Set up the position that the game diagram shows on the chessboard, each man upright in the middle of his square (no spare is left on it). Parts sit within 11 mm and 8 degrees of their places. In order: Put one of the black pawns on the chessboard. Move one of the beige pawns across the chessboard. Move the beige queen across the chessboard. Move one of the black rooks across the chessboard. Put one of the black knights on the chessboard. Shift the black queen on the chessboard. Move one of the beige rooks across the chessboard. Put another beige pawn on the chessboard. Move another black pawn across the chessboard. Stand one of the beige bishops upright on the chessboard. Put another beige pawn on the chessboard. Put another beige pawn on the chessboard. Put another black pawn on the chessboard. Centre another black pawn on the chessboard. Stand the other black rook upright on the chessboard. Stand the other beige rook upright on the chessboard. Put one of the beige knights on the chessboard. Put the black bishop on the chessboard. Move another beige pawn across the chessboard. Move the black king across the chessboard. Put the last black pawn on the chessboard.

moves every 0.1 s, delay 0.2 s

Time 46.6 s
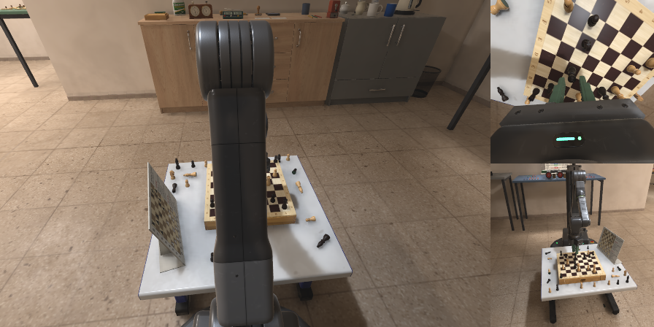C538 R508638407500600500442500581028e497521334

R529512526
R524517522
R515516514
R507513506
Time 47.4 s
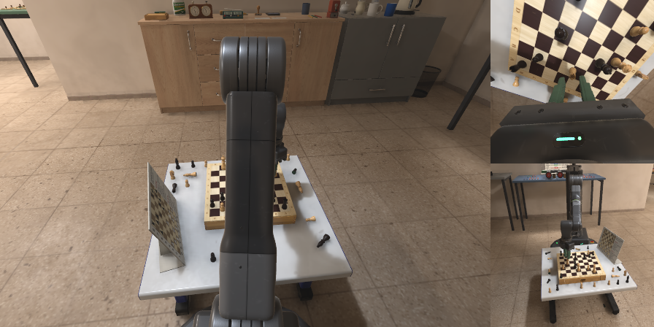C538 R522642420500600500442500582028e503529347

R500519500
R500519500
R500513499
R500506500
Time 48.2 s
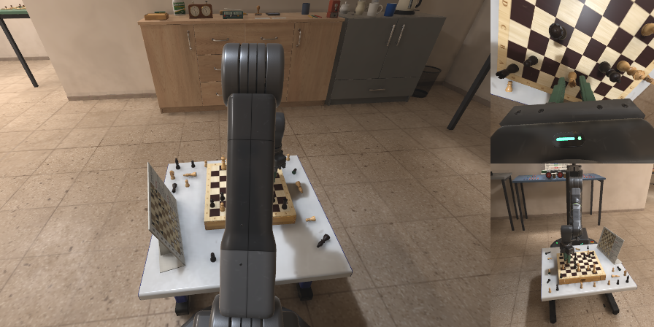C538 R522650420500600500442500582028e503532352

hold
hold
hold
hold
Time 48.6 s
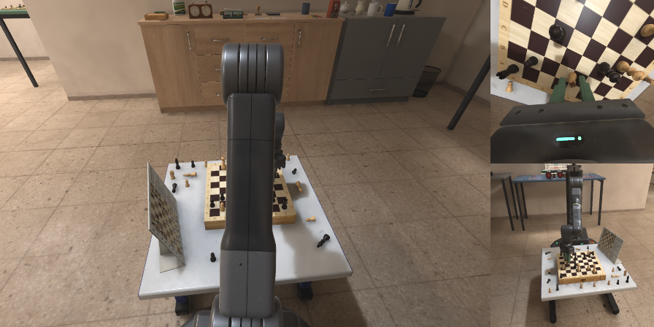C538 R521650420500600500442500582013e503532352

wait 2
R500488500
R499476503
R494471517
R488476533
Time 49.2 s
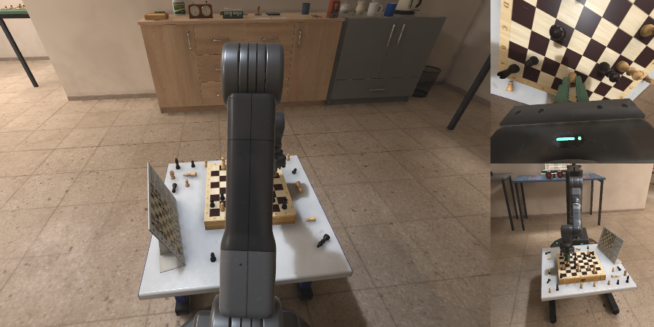C538 R521647420500600500442500582012e502530349

R484487543
R482497546
R483505544
R486510537
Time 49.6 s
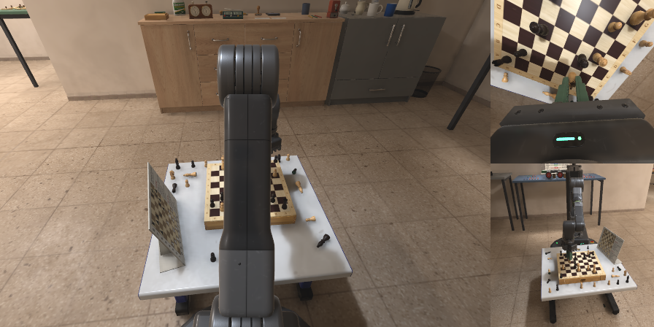C538 R516639435500600499442500582012e499537358

R492514522501500500500
R497514509
R500508502
hold
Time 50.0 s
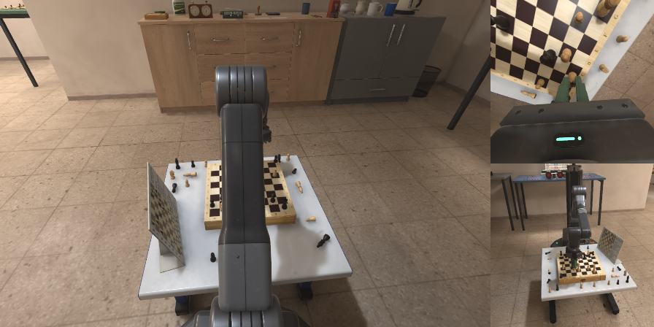C538 R511644448500600499442500582012e497546366

hold
R500499499
R500500499
R500506499
R500511499
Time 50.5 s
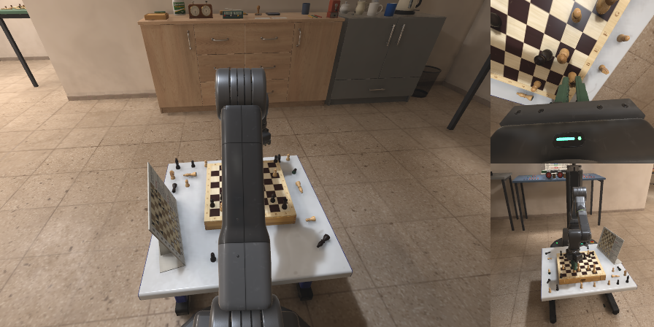C538 R511645449500600500442500582012e497546366

R500511499
R500508499500500500513
hold
hold
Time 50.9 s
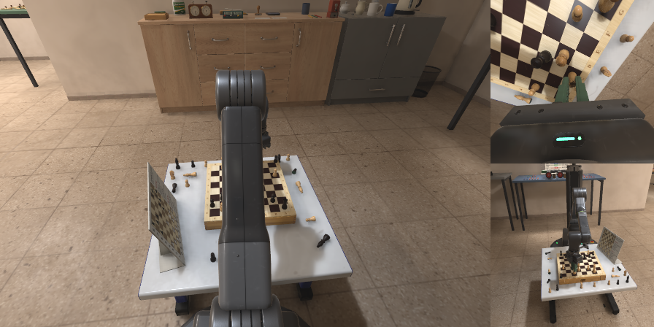C538 R511650448500600500442500582012e497547368

R500500500
hold
hold
hold
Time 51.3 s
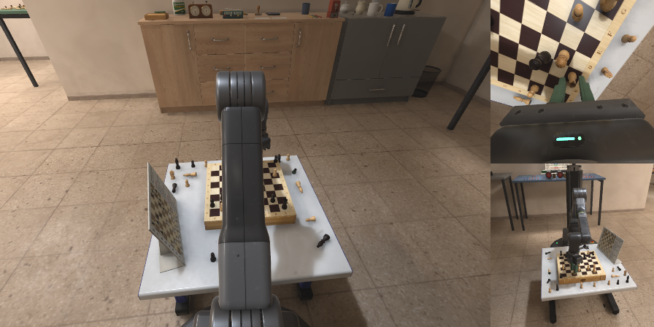C538 R511650449500600500442500582025e497548368

R500487499
R498476501500501500500
R487473507500506500500
R475480513500512500500
R467496517500516500500
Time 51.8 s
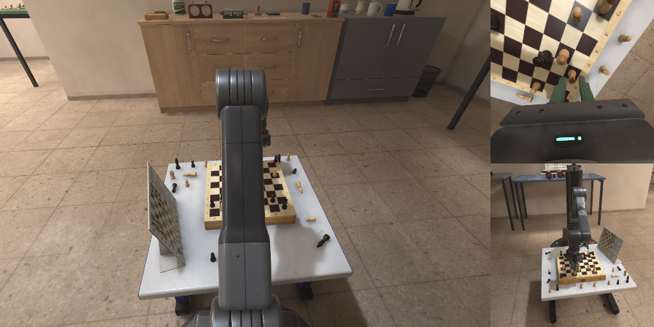C538 R510644449500600500444500583025e496546367

R463511519500518500500
R461519520500518500500
R462520520501518500500
R466521519501517500500
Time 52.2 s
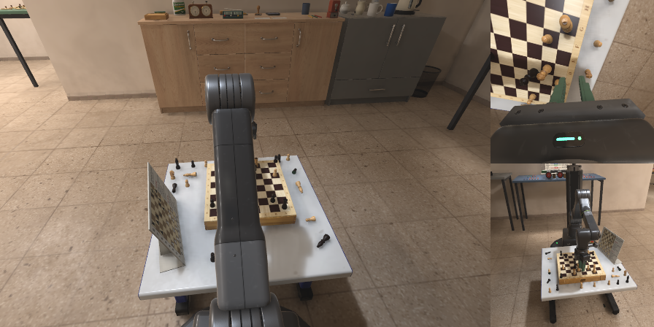C538 R495644457500600500466501594025e488554372

R470520516501514500500
R481518510500509500500
R491514505500504500500
R497507502
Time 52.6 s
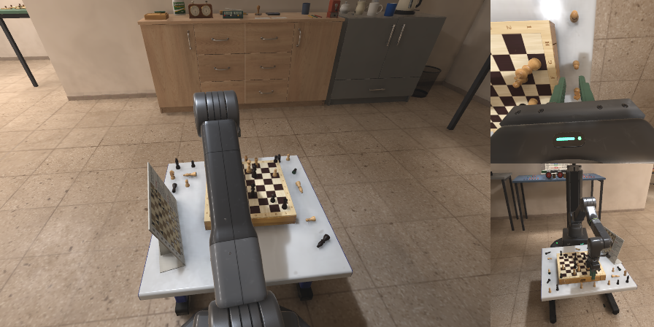C538 R481653465501600500488500599025e481565378

R499502499501500501500
R501499499
hold
hold
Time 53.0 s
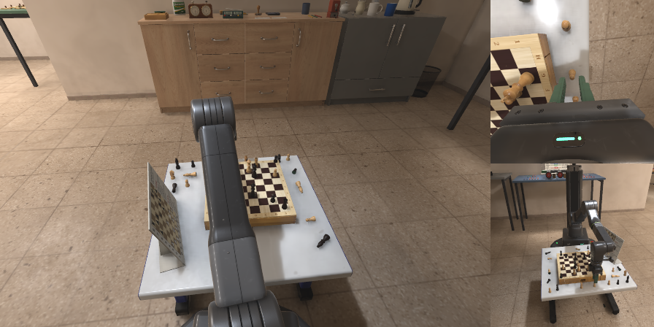C538 R480657466500600500491500600025e481565378

hold
R500509499
R500518499
R501519500
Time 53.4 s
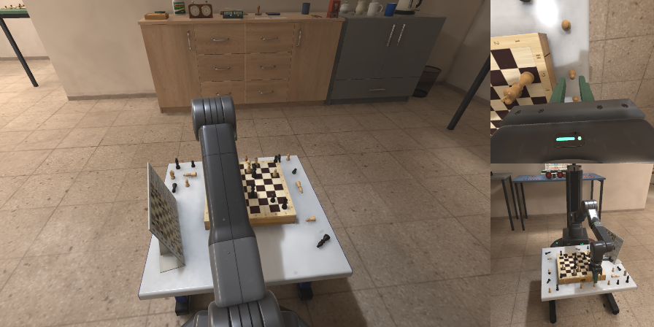C538 R480658466500600500490500600025e481566379

R501512500
R500506499
hold
R500499500
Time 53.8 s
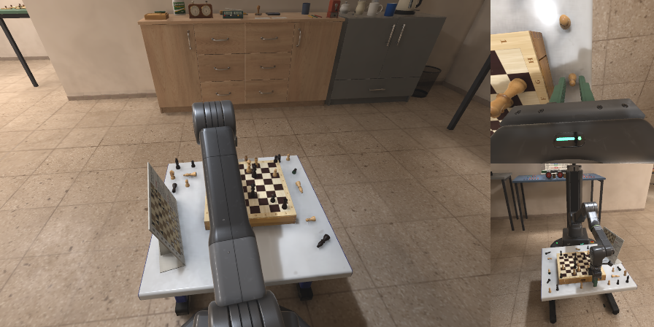C538 R480664465500600500490500600025e481569380

R501499500500500500482
hold
hold
hold
hold
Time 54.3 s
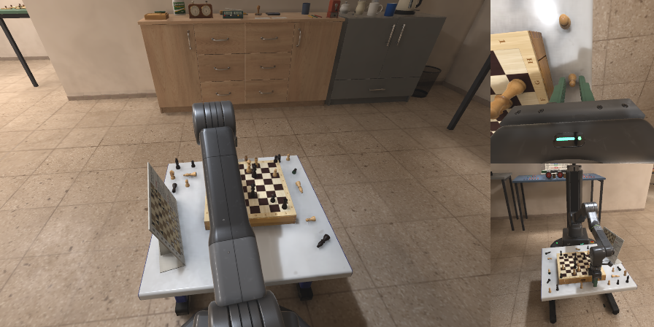C538 R480664466500600500490500600012e481569380

hold
R500499499500500500496
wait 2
R500487500
R500473500
R503460498500502500500
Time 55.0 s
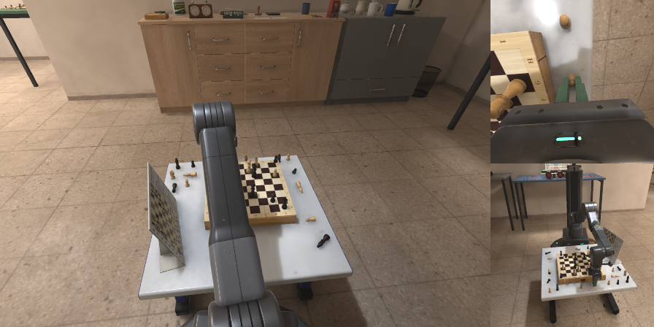C538 R480663465500600500490500600011e481568380

R508454494500505500500
R519458488500510500500
R529469482500516500500
R536481478500520500500
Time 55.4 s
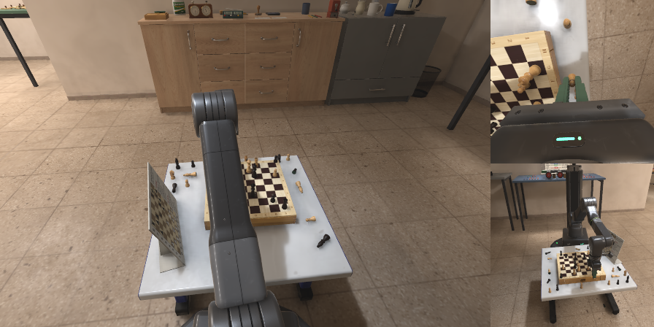C538 R484645463500600500499500600011e484558374

R539489476500522500500
R540493475499522500500
R540494475499522500500
R540495475500522499500
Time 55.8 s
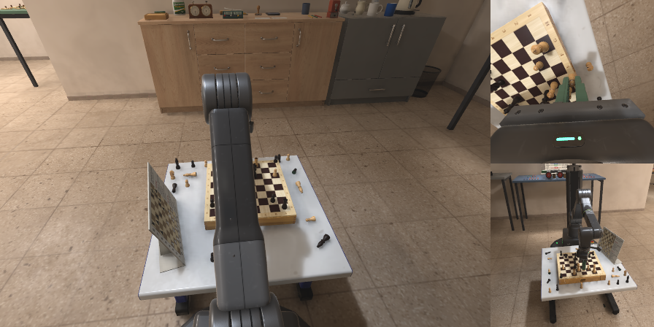C538 R501639453500600500531500595011e492547367

R539498476500521499500
R532510480500518500500
R524521485500514500500
R513522491
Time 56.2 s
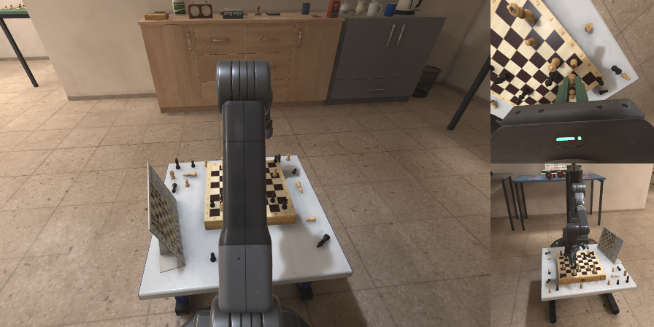C538 R517640443500600500559500581011e500540362

R504517497500502500500
R500509499
hold
hold
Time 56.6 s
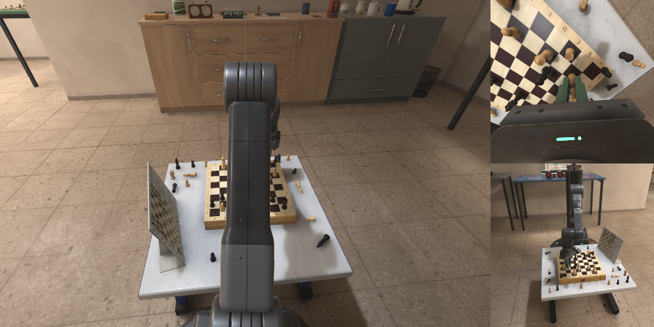C538 R520648441500600500564500577011e502542363

R500499500
R500500500
R500506500
R500511499
R500511499
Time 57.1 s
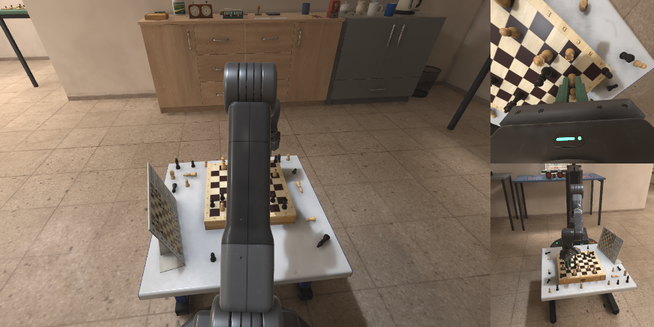C538 R520649441500600500564500577011e502543364

R500508499500500500514
hold
hold
hold
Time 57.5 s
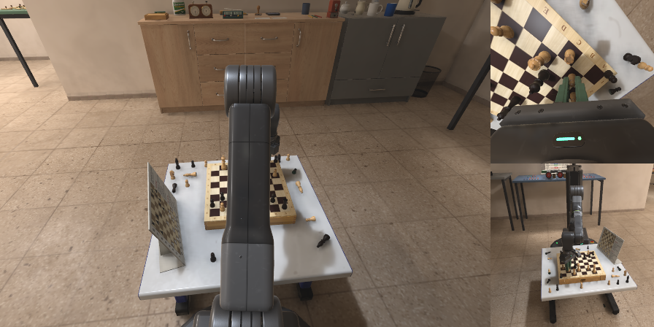C538 R520653441500600500564500577019e502544365

hold
hold
R500487500
R502475502501501500500
R510471512501506499500
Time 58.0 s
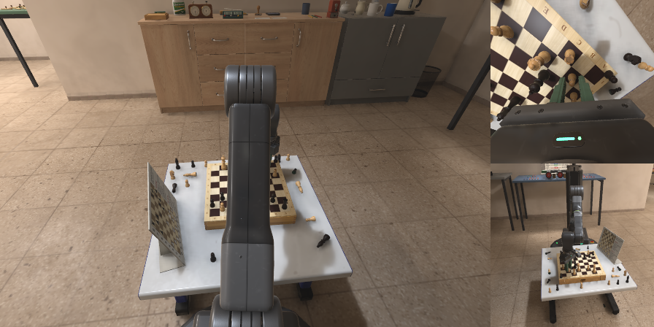C538 R520650441500600500564500577025e502543364

R519475524500512500500
R524488530500515500500
R524500529500515500500
R517508520500511500500
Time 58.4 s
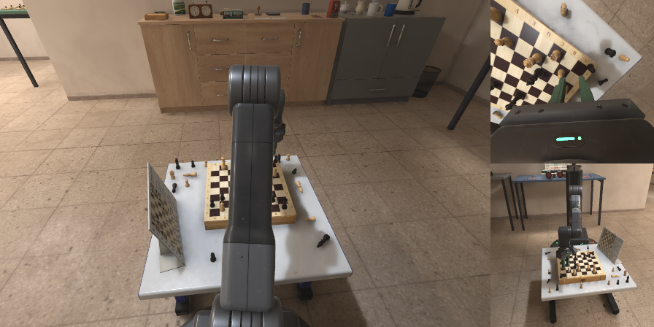C538 R527641450500600500575500566025e505546367

R508510510500505500500
R502507503
hold
hold
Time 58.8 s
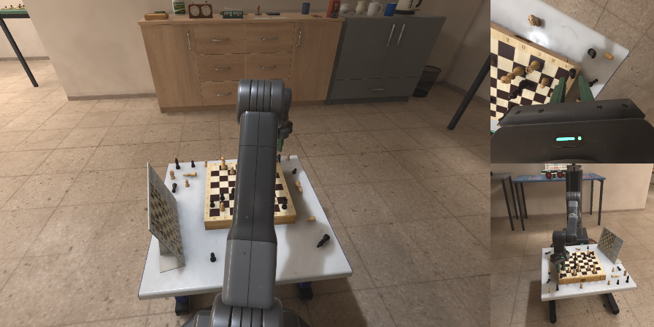C538 R532644456500600500581500558025e508553372

hold
R500509499
R500519499
R500519499500501500500
R500512499
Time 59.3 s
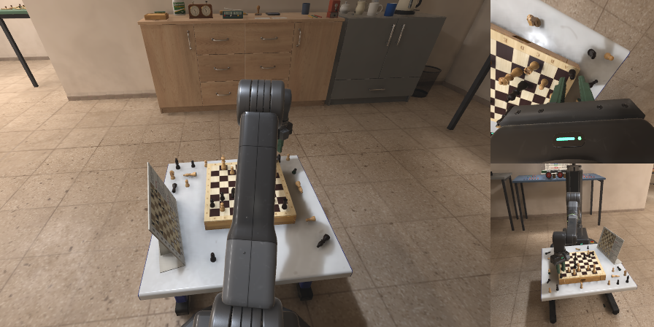C538 R532647456500600500581500558025e508555373

R500506500
hold
hold
R500499499500500500482
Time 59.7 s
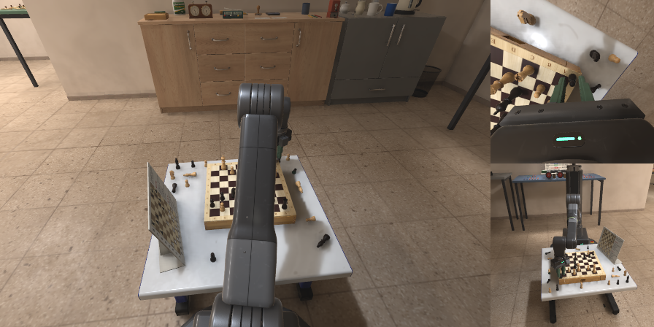C538 R532653456500600500582500558025e508556374

hold
hold
hold
hold
hold
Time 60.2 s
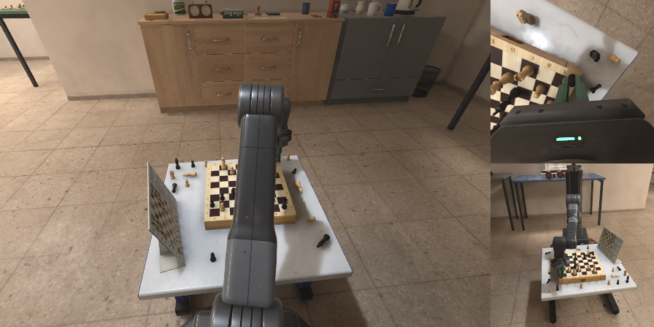C538 R532653456500600500582500558011e508556374

hold
R500499500501500500496
hold
hold
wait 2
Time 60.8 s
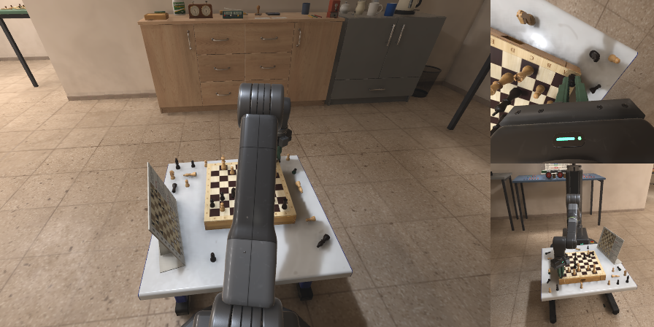C538 R532653456500600501582500558011e508556374

hold
R499485498
R499472494
R500470477500503500500
R500478458499507500500
R500486448500508500500
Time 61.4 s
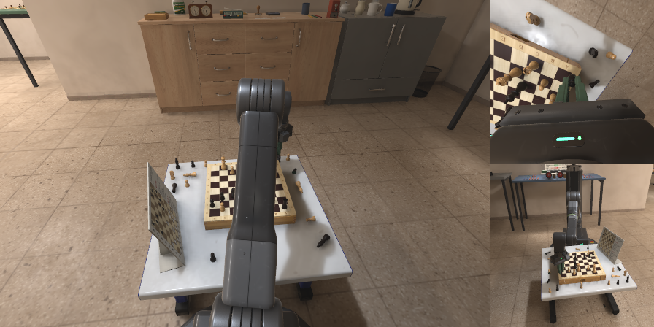C538 R532644451500600501583500556011e508549369

R499495445500509500500
R499500444499509500500
R499502444499509500500
R500506447500508500500
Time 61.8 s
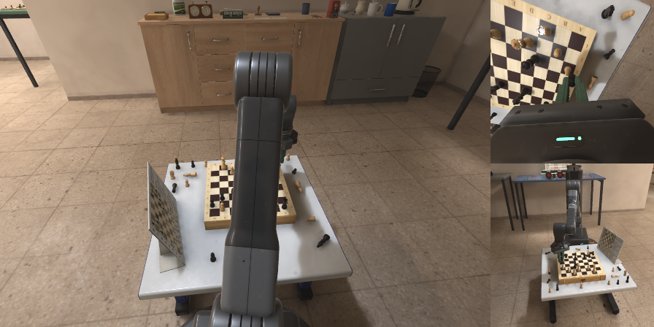C538 R532641428500600501589500545011e507533353

R500509453500507500500
R500513471499505500500
R500514488
R500510496
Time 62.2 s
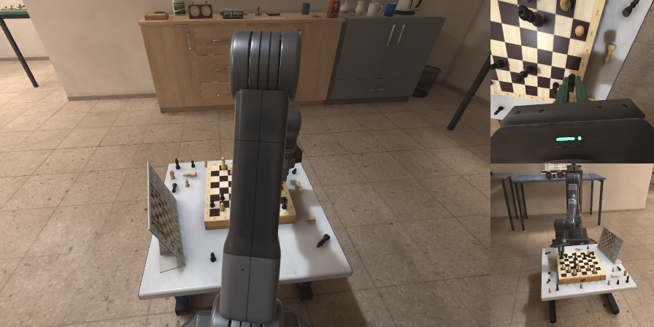C538 R532645409500600501594500535011e507526343

hold
hold
hold
R499505500
R499511500
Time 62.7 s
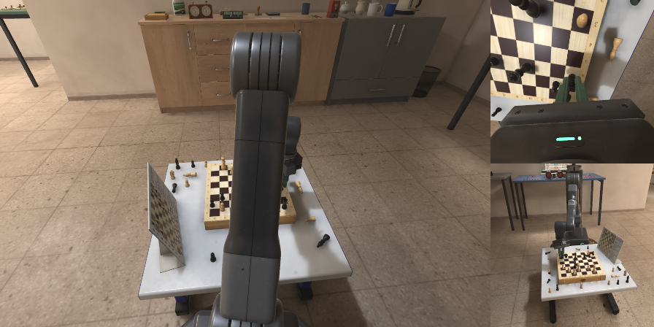C538 R532648408500600500594500535011e507527344

R499512499
R500508499501500500514
hold
R500501499500500500500
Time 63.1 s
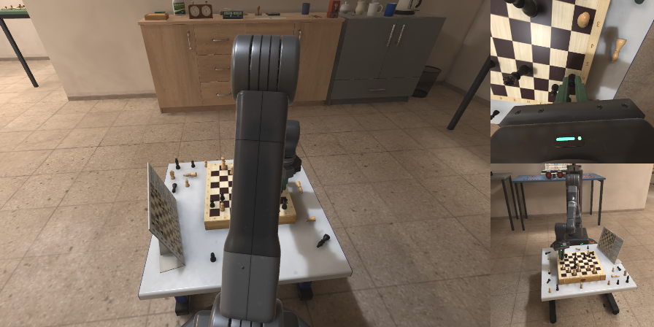C538 R532652408500600500594500535011e507528346

hold
hold
hold
R500486500
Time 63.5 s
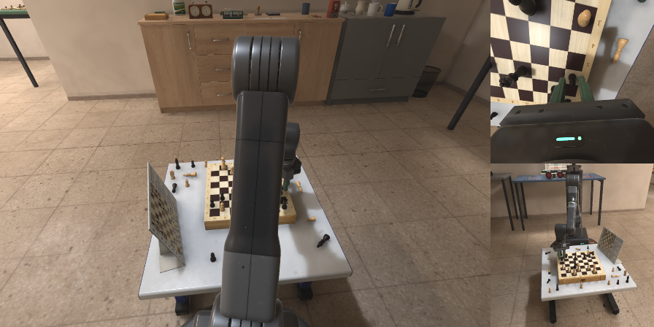C538 R532653408500600500594500535025e508529347

R502475501502500500500
R509474507511502502500
R517481514520504505500
R521491518526505506500
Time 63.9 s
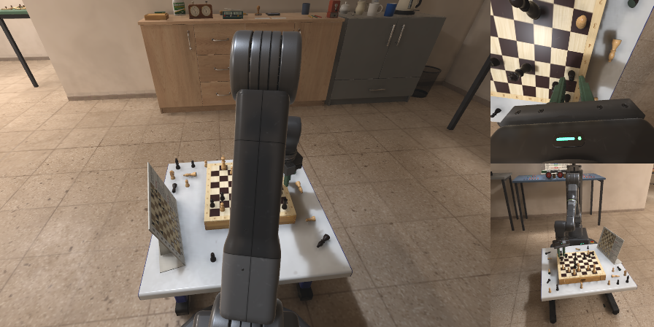C538 R533645409499600507594499533025e508525341

R522500518527505506500
R521504516524504506500
R519504514521504505500
R515503511518503505500
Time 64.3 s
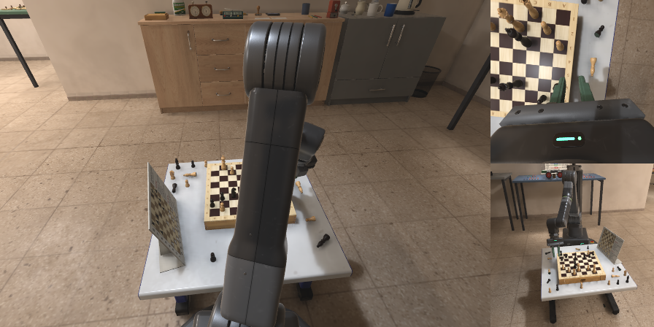C538 R543644417492589544597496526025e515523336

R513502509516503504500
R512502509515502504500
R511504508514502504500
R510507508513501505500
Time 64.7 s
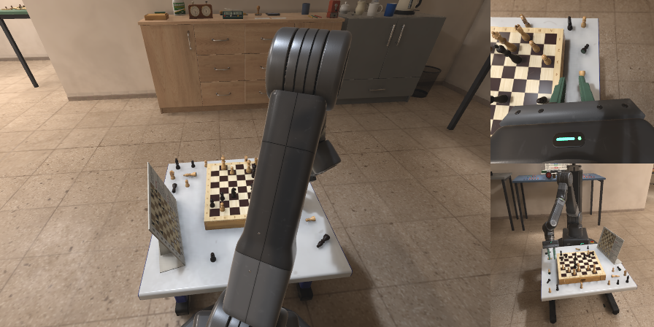C538 R549645422489575565598497520025e524525337

R510511508512501504500
R509519506511501503500
R506526504508501503500
R503524502
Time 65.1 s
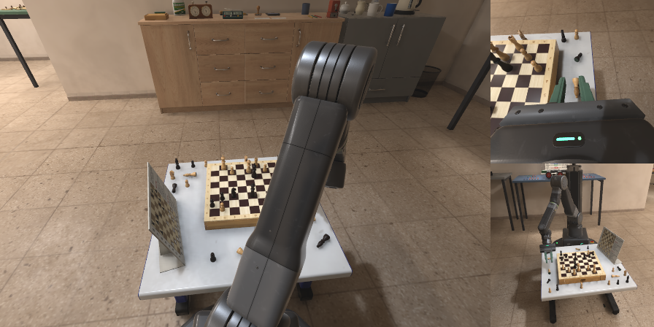C538 R553651425487562578598499518025e535532342

R500517500
R499509499
hold
hold
